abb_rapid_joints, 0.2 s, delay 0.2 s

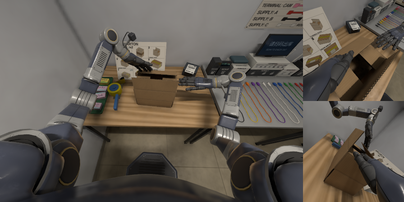R joints 31 42 -12 65 72 -104 -81, 531 -219 924, 9 40 -91, 19 89 41, 29, tips 56 104 74, 27 143 97, 4 153 103, -17 145 98, -40 122 86. L joints 20 66 -38 65 72 -102 19, 539 79 1033, -57 -35 -75, -80 47 39, 28, tips 56 -104 74, 26 -141 100, 4 -153 102, -17 -145 98, -41 -121 87. Torso joints 586. Base. Head 3 56. Camera 104 2 1435, 56 3 -83, 6 -100 0
T_ROB_R: MoveAbsJ [31.4,41.6,-12.0,64.5,71.8,-104.2,-80.6], vmax, fine, tool0;
T_ROB_R: g_MoveTo 29.0;
T_ROB_R: Set_thumb [55.7,103.9,74.4];
T_ROB_R: Set_index [27.0,143.2,97.1];
T_ROB_R: Set_middle [3.9,152.6,103.1];
T_ROB_R: Set_ring [-17.5,144.9,97.9];
T_ROB_R: Set_little [-39.5,122.3,86.3];
T_ROB_L: MoveAbsJ [20.4,65.9,-38.4,64.6,72.2,-101.6,18.6], vmax, fine, tool0;
T_ROB_L: g_MoveTo 28.4;
T_ROB_L: Set_thumb [55.6,-103.5,74.1];
T_ROB_L: Set_index [26.3,-141.0,100.2];
T_ROB_L: Set_middle [4.0,-152.9,101.5];
T_ROB_L: Set_ring [-17.1,-144.8,97.9];
T_ROB_L: Set_little [-41.4,-121.0,86.8];
Set_torso [586.3];
Set_base [0.0,0.0,0.0];
Set_head [3.5,56.1];

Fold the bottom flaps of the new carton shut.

T_ROB_R: MoveAbsJ [40.5,28.8,-8.9,93.7,66.8,-109.6,-64.0], vmax, fine, tool0;
T_ROB_R: g_MoveTo 29.2;
T_ROB_R: Set_thumb [54.7,104.1,74.4];
T_ROB_R: Set_index [27.1,143.3,97.1];
T_ROB_R: Set_middle [4.6,153.2,101.8];
T_ROB_R: Set_ring [-17.5,144.2,98.1];
T_ROB_R: Set_little [-39.8,123.3,84.7];
T_ROB_L: MoveAbsJ [21.0,63.6,-39.5,63.3,70.7,-100.6,15.3], vmax, fine, tool0;
T_ROB_L: g_MoveTo 28.7;
T_ROB_L: Set_thumb [56.1,-103.3,74.2];
T_ROB_L: Set_index [26.4,-142.9,97.2];
T_ROB_L: Set_ring [-19.7,-143.8,97.8];
T_ROB_L: Set_little [-43.5,-119.8,87.1];
Set_base [0.0,0.1,0.0];
